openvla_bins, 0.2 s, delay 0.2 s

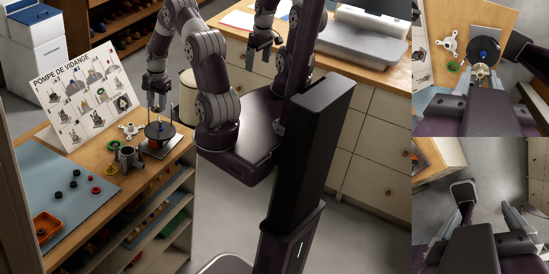R 195 -280 1743, -6 78 62, 67 -43 61, 94. L -181 -117 1697, -7 78 62, 86 36 -36, 41. Base. Camera 1159, 6 -78 -62

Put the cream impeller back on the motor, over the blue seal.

128 128 128 128 128 128 255 128 138 137 128 128 128 84 128 128 128
